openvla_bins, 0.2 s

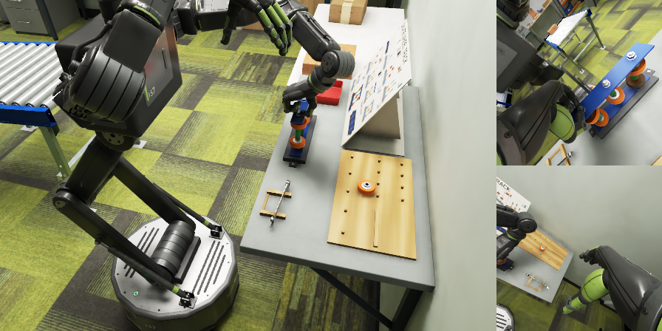R 12 -234 738, 3 74 67, 96 16 -22, 96, tips 15 -12 123, 21 106 124, 4 106 125, -13 107 122, -28 104 102. L 145 -145 1137, 4 74 67, 85 33 -41, 1, tips 18 -35 105, 19 -58 108, 7 -43 70, -10 -40 62, -21 -40 56. Base. Camera 1599, -3 -75 -67

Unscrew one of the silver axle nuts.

129 128 128 128 128 128 255 128 128 128 128 128 128 128 128 128 128 128 128 128 128 128 129 129 128 124 63 69 0 128 128 128 128 128 128 128 128 127 128 128 127 128 129 127 128 128 128
